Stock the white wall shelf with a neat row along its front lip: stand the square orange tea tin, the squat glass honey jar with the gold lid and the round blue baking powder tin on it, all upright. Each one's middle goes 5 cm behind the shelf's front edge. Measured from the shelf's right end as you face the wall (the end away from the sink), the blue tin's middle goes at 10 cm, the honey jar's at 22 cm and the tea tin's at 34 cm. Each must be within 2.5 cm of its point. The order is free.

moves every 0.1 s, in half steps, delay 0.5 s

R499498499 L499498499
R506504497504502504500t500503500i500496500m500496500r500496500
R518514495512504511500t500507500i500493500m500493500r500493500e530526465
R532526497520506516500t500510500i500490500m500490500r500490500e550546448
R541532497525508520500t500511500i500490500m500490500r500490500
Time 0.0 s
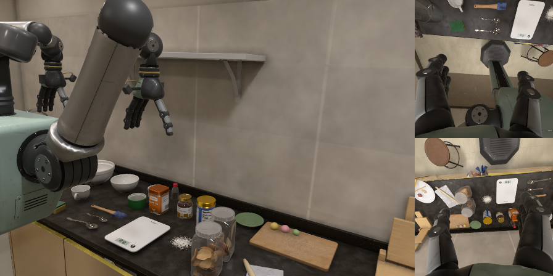C513 R459546479500600500415500553126t500425645i523574647m500574647r477574647e462481401 L359546541501600500585500447126t500576645i523426647m500426647r477426647e289481510

R544536500528510523500t500509500i500489500m500489500r500489500e573582442
R541540503528512523500t500507500i500489500m500489500r500489500e560586441
R537540507526514522500t500506499i500491499m500491499r500491499
R533542511526516522500t500506499i500496499m500496499r500496499 L496500499
R529542516525518520500t500507500i500497500m500497500r500497500
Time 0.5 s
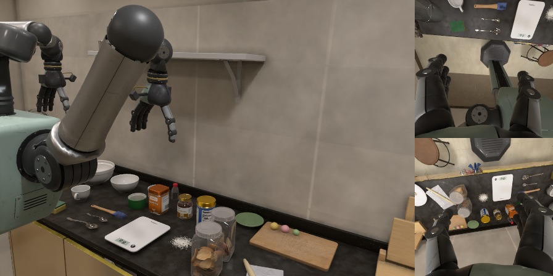C513 R464550479492599511418487556115t500432646i523565647m500565647r477565647e468487395 L359546541501600500585500447126t500576645i523426647m500426647r477426647e289481510

R526544519523520519500t500500501i500497500m500497500r500497500
R524544522523522519500t500510501i500492500m500492500r500492500
R519544523523522519500t500500499i500499500m500499500r500499500
R514544529522522517500t500503499
R510544534521524519500i500504500m500504500r500504500e525652523
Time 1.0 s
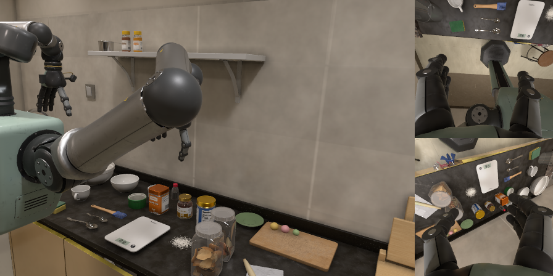C513 R475561482474589538432456558092t500443645i523552646m500552646r477552646e486512380 L359546541501600500585500447126t500576645i523426647m500426647r477426647e289481510

R506546538519526518500e506636520
R504550539518528516500i500501500m500501500r500501500e490612507
R500546541518528516500e482592499
R497544541516528518500
R492544544516530518500
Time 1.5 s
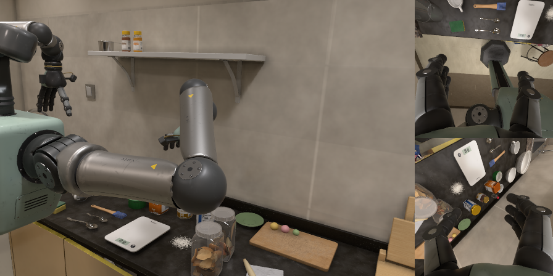C513 R481573489469573561454432557085t500447645i523549647m500549647r477549647e498550377 L359546541500600500585500447126t500576645i523426647m500426647r477426647e289481510

R488544549515530516500
R485542549513530518500
R484542550513530518500
R481542550511530518500
R481542550509530519500
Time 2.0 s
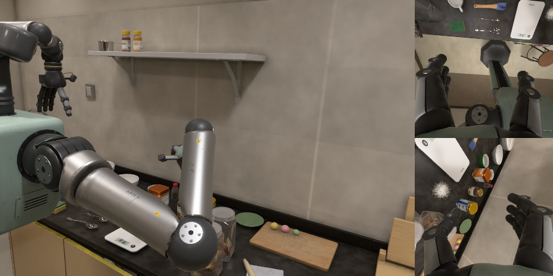C513 R483585500475558578479419554086t500447645i523551646m500551646r477551646e496581380 L359546541500600500585500447126t500576645i523426647m500426647r477426647e289481511

R478544550509530519500
R477542549508530521500
R475540548507530522500
R478538548505528524500
R478536545505528524500
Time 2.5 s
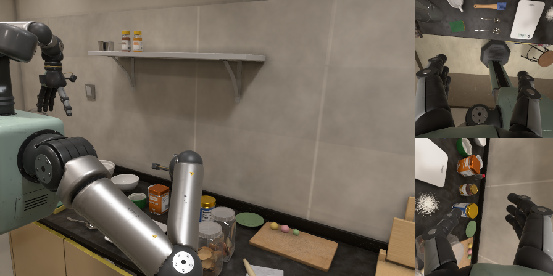C513 R480597514490545589509411546086t500447645i523551646m500551646r477551646e489599384 L359546541500600500585500447126t500576645i523426647m500426647r477426647e289481511

R479534543502526524500
R479532540501526525500
R479530538501526525500
R480530533500526527500
R481528529500524527500
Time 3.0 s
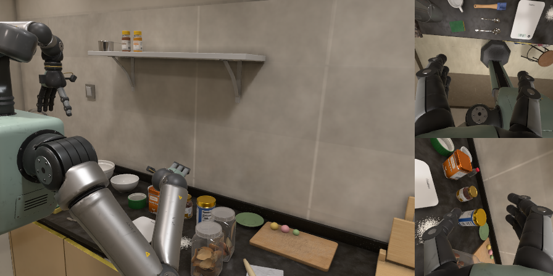C513 R475610529509538592542415531086t500447645i523551646m500551646r477551646e478618395 L359546541500600500585500447126t500576645i523426647m500426647r477426647e289481511

R484526526501524528500
R484524523500524527500
R487524520500524527500
R490524520500524527500
R491524516500524527500
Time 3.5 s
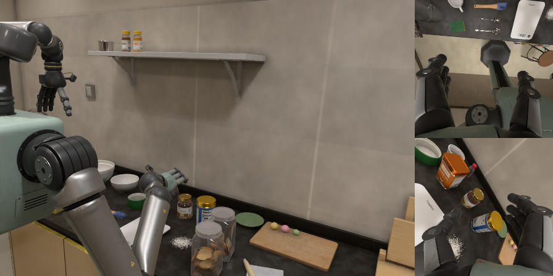C513 R470619540521542588568429517086t500447645i523551646m500551646r477551646e461633408 L359546541500600500585500447126t500576645i523426647m500426647r477426647e289481511

R493524513501526528500
R495524512501526528500
R496526510503524527500
R498526509507526525500e512496519
R499526507508528524500e516494518
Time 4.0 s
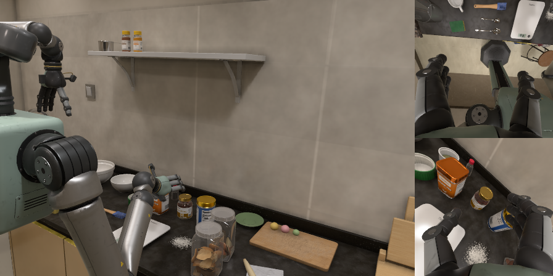C513 R467627546528549583587450500086t500447645i523551646m500551646r477551646e449639417 L359546541500600500585500447126t500576645i523426647m500426647r477426647e289481511

R502530504512526522500e503498514
R502530504518526519500
R502532504520526516500
R500528503525524512500
R499524501524520506500
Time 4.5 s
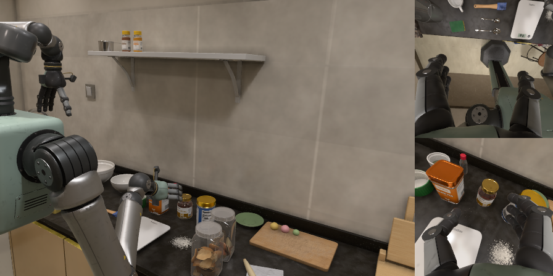C513 R465635549534554577594474476086t500447645i523551646m500551646r477551646e448639423 L359546541501600500585500447126t500576645i523426647m500426647r477426647e289481511

R500520500520516502500
R500512500514510499500
hold
hold
hold
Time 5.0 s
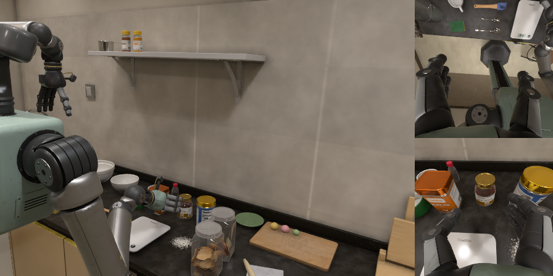C513 R466643551544546577588496452086t500447645i523551646m500551646r477551646e444641424 L359546541501600500585500447126t500576645i523426647m500426647r477426647e289481510

hold
hold
R500496497
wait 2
R501500499
R507506510
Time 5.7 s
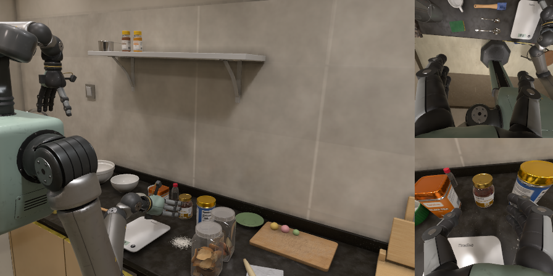C513 R466646551549539578585500447086t500447645i523551646m500551646r477551646e440642423 L359546541501600500585500447126t500576645i523426647m500426647r477426647e289481510

R517514526e512496519
R529524546e516492533
R539532558e515492543
R542538563e509492549
R541538562e508490551
R533530552e506488546
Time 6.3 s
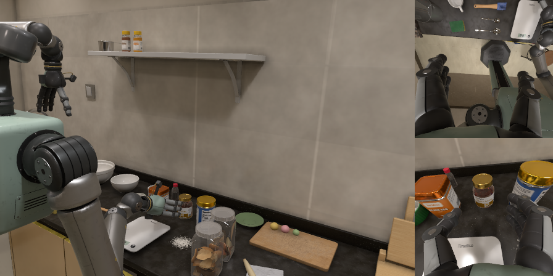C513 R467646552549539578585500447086t500447645i523551646m500551646r477551646e440642423 L359546541501600500585500447126t500576645i523426647m500426647r477426647e289481510

R526522540t500502500i500498500m500498500r500498500e506488538
R518516528t500506500i500494500m500494500r500494500
R515510519t500509500i500491500m500491500r500491500
R507504510t500511500i500489500m500489500r500489500
Ri500488500m500488500r500488500
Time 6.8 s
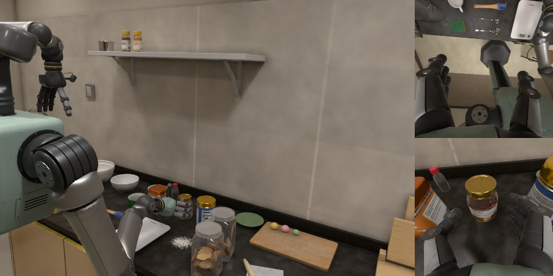C513 R477655568549539578585500447086t500447645i523551646m500551646r477551646e444639435 L359546541501600500585500447126t500576645i523426647m500426647r477426647e289481510

R500498497t500506500i500488500m500488500r500488500
Rt500493500i500495500m500495500r500499500
Ri500495500m500501500r500501500
Rt500511499i500497500m500496500r500496500
Rt500524497i500491499m500490499r500489499
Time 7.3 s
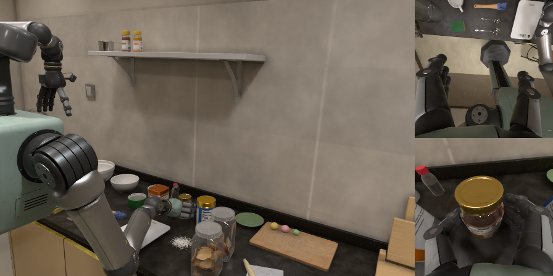C513 R482660576549539578585500447071t500454645i523543646m500543646r477543646e445637442 L359546541501600500585500447126t500576645i523426647m500426647r477426647e289481511

R499498499t500533493i500487497m500485497r500484497
Rt500528494i500486497m500485497
Rt500528494i500483497m500482497r500482497
R500498497501500501500
hold
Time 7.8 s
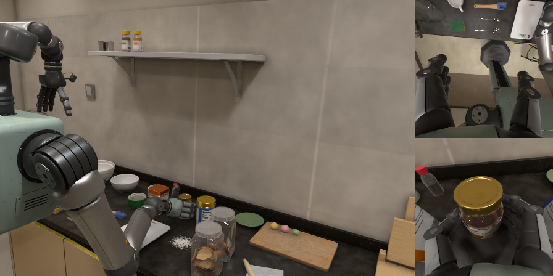C513 R482660576549539578585500447067t500453645i523534647m500537647r477539647e445637442 L359546541501600500585500447126t500576645i523426647m500426647r477426647e289481511

hold
R500492497 L500492497
R500480497e501482501 L500480497e503482500
R501464499e501466501 L500468494e501466501
R501450499e502456504 L500458494e501458501
R498442496e500458503 L498450496e506454497
R498440496e500458503 L498448496e507454495
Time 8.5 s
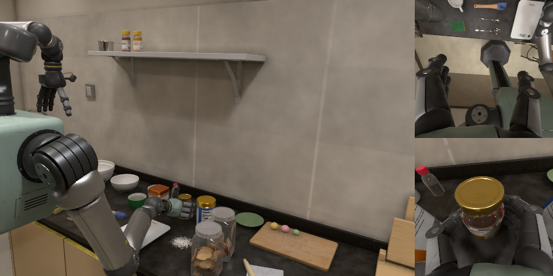C513 R482660576549539578585500447060t500459645i523534647m500536647r477538647e444637442 L359546541501600500585500447126t500576645i523426647m500426647r477426647e289481511

R500450497e502458504 L498454496e506456500
R500456497e502458504 L500458497e503458503
R499456499e500458503 L500458497e504458504
R499454499e500458503 L498458496e503458503
R500454497e500458503 L498458496e503458503
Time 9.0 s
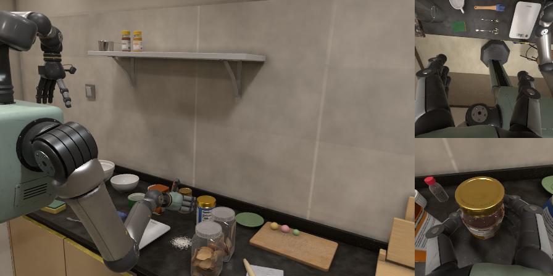C513 R482650576548539578585500447060t500459645i523534647m500536647r477538647e445629442 L359536541501600500585500447126t500576645i523426647m500426647r477426647e289473509

R500454497e500458503 L498458496e503460503
R500454497e500458503 L498458496e504458504
R500456497e500458503 L500460497e503460506
R498458496e500458503 L500460497e503460506
R497456497e500458503 L500458494e503458503
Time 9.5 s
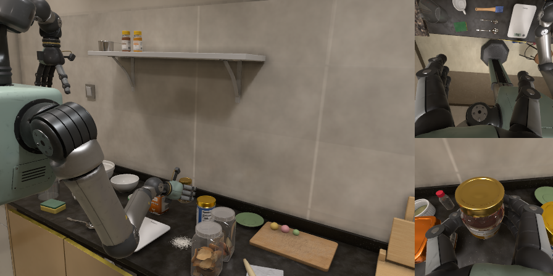C513 R482638576548539578585500447060t500459645i523534647m500536647r477538647e445618442 L359524541500600500585500447126t500576645i523426647m500426647r477426647e290461509

R500454497e500458503 L500456494e504458501
R500456497e500458503 L498460496e503460503
R498466496e500458503 L498468496e499464510
R498478496e500470503 L498480496e499476513
R500490497 L500492497e502490507
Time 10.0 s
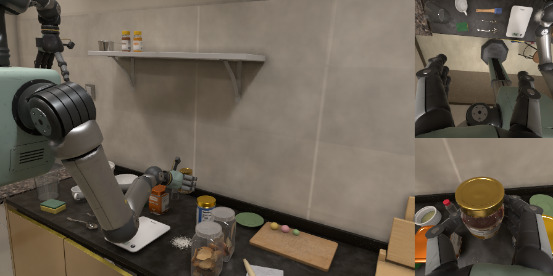C513 R482627576548539578585500447060t500459645i523534647m500536647r477538647e445606442 L359513541501600500585500447126t500576645i523426647m500426647r477426647e289450509

hold
hold
hold
hold
R500472494
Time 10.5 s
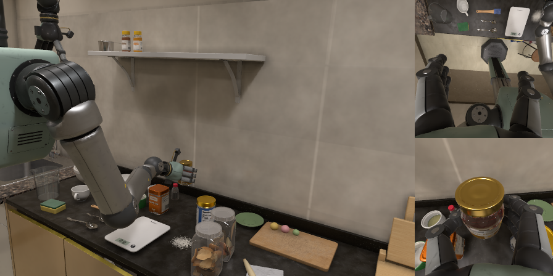C513 R482618576548539578585500447060t500459645i523534647m500536647r477538647e445596442 L359505541500600500585500447126t500576645i523426647m500426647r477426647e289440510

R500446492
R498416487
R496396483e519494503
R494386483e523490510
R494382483e523486519
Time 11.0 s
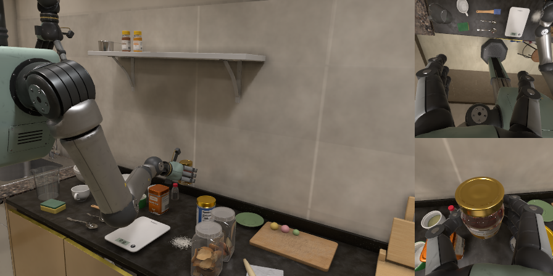C513 R482618576548539578585500447060t500459645i523534647m500536647r477538647e445596442 L359504541501600500585500447126t500576645i523426647m500426647r477426647e289440510

R495382482500498500500e524484525
R496382483e527480530
R495384482e531474537
R494388483e539466544
R497386486e546456548
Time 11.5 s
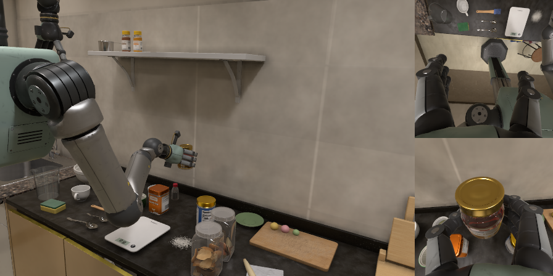C513 R481599573549539578585500447060t500459645i523534647m500536647r477538647e448595442 L359504541501600500585500447126t500576645i523426647m500426647r477426647e289440510

R498384487e554446550
R498382485e561436548
R495386482e560430544
R498386482500500500500
R501388482
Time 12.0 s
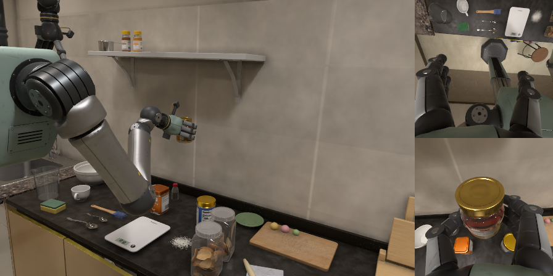C513 R480569569548539579585501448060t500459645i523534647m500536647r477538647e457589450 L359504541500600500585500447126t500576645i523426647m500426647r477426647e289440510

R499386483500498500500
R498384485
R496386483
R499384480
R496388480
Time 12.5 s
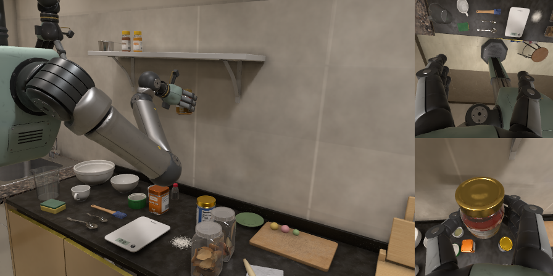C513 R480536565547539579586501448060t500459645i523534647m500536647r477538647e473571461 L359504541500600500585500447126t500576645i523426647m500426647r477426647e289440510

R495388482
R495390485
R497394489
R504410498
R513426512
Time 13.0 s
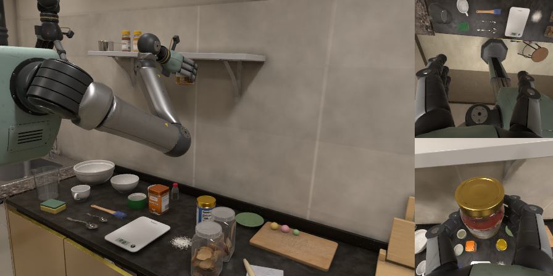C513 R480508562547539579586500449060t500459645i523534647m500536647r477538647e478552474 L359504541500600500585500447126t500576645i523426647m500426647r477426647e289440510

R524446530
R533464547
R542482566
R546500577
R544516576
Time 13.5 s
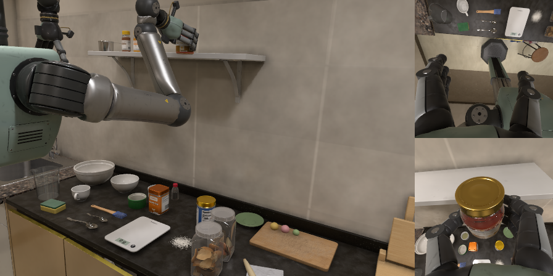C513 R480477559547539579586500449060t500459645i523534647m500536647r477538647e476532485 L359504541500600500585500447126t500576645i523426647m500426647r477426647e289440510

R537524564501500499500
R524526536
R512526511
R504522496
R501516493
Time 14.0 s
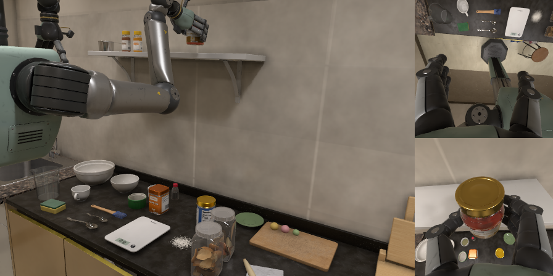C513 R490470575546540579586501449059t500459645i523534647m500536647r477538647e466525493 L359504541500600500585500447126t500576645i523426647m500426647r477426647e289440510

R500512494
hold
hold
R501504496t500521496i500488497m500487497r500487498
R500498494t500507499i500496499m500495499r500495499
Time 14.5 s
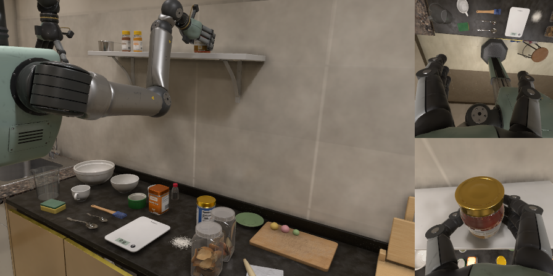C513 R496477585547539579586500449059t500459645i523533647m500536647r477538647e460529496 L359504541501600500585500447126t500576645i523426647m500426647r477426647e288440510

R500496494t500499500i500501500m500501500r500501500
hold
Ri500501500m500501500r500501500
R500498494t500501500i500501500m500501500r500501500
Rt500498500i500503500m500503500r500503500
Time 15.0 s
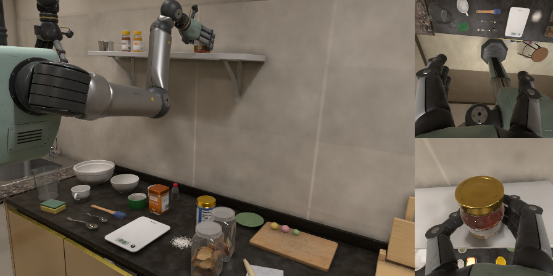C513 R495477585547539579586500449060t500459645i523534647m500536647r477538647e460530496 L359504541501600500585500447126t500576645i523426647m500426647r477426647e289440510

Rt500494500i500509500m500509500r500506500
Rt500489500i500513500m500511500r500509500
Rt500491500r500507500
Rt500496500
Rt500501500
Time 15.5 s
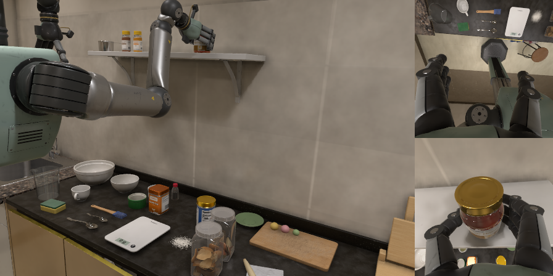C513 R495477585547539579586500449065t500456645i523536647m500538647r477540647e460529496 L359504541501600500585500447126t500576645i523426647m500426647r477426647e289440510

R497498492
R491496481
R480492463
R469490439
R463492422
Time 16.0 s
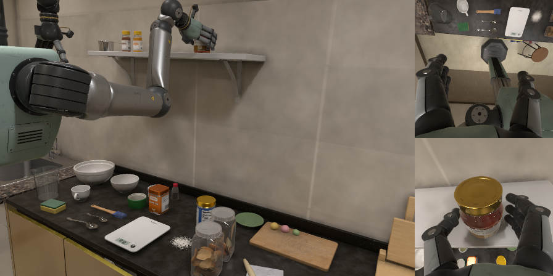C513 R495477585547539579586500449084t500447645i523548647m500549647r477548647e460529496 L359504541501600500585500447126t500576645i523426647m500426647r477426647e289440510

R460500420
R463514422t500498500i500503500m500502500r500503500
R470534432499502501500t500494500i500506500m500506500r500507500
R478554444t500493500i500507500m500507500r500507500
R487570458
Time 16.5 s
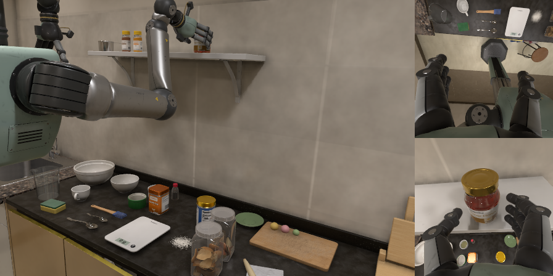C513 R490476576547539579586500449083t500449645i523549647m500549647r477549647e465531493 L359504541501600500585500447126t500576645i523426647m500426647r477426647e289440510

R496584469499502501500t500497500
R502596474
R505602477500502500500
R505606477500504500500
R503608479
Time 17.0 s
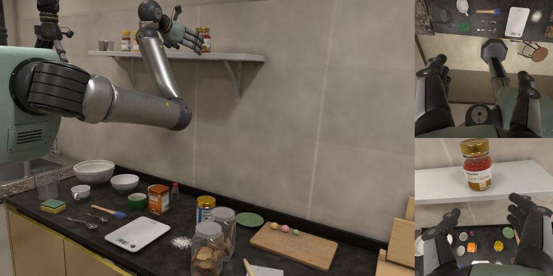C513 R481485558548539579586500448093t500444645i523554647m500555647r477555647e478536482 L359504541501600500585500447126t500576645i523426647m500426647r477426647e289440510

R502606477
R503606476500502500500
R506604479500504500500
R508604480
R508602480500502500500
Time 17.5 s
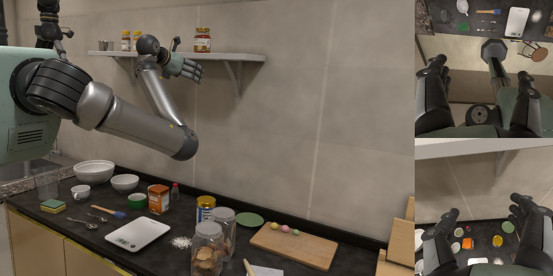C513 R482513552550539578584501446096t500443645i523556647m500556647r477556647e484555465 L359504541501600500585500447126t500576645i523426647m500426647r477426647e289440510

R505604480
R502604480500504500500
R501604479e501514446
R503602479e478534444
R501608479499502501500e466540442
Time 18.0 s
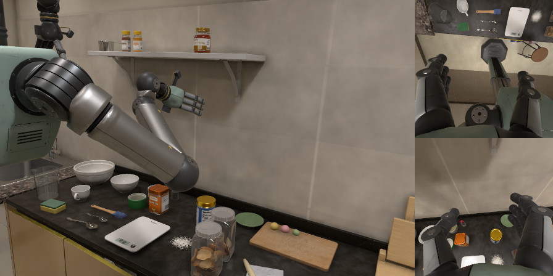C513 R484542547551539577583501445096t500443645i523556647m500556647r477556647e485569444 L359504541501600500585500447126t500576645i523426647m500426647r477426647e289440510

R502604480e474528449
R499606480500502500500e477522454
R501608479500502500500e478516458
R503604479501504499500e480512463
R503608479e480512471
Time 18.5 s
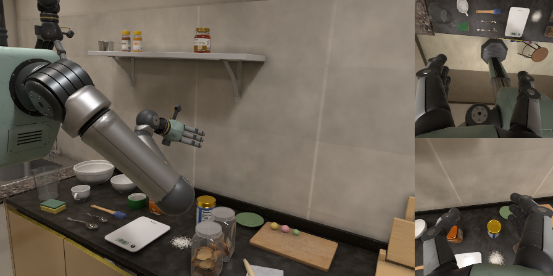C513 R485568542553539575582501443096t500443645i523556647m500556647r477556647e483577426 L359504541500600500585500447126t500576645i523426647m500426647r477426647e289440510

R503606481500502500500e481514477
R505606483e480516484
R505604483500502500500e477516490
R506602479e479514494
R505590480500502500500e481512497
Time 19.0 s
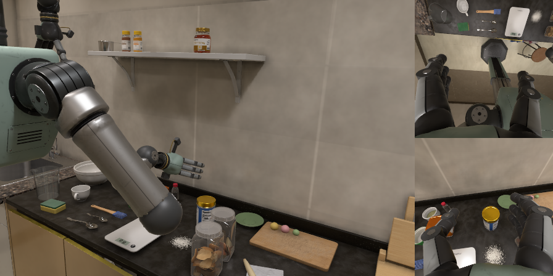C513 R486598537555539574580501440096t500443645i523556647m500556647r477556647e477582413 L359504541500600500585500447126t500576645i523426647m500426647r477426647e289440510

R502570483
R501542490
R498520496
hold
hold
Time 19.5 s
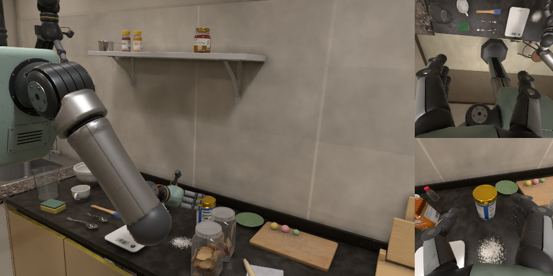C513 R488630531556539573579500439096t500443645i523556647m500556647r477556647e471586408 L359504541500600500585500447126t500576645i523426647m500426647r477426647e289440510

hold
R509504511501500499500
R518514525503500497500
R529524543506500497500
R539532555507500495500e490508558
R545536560e490506567
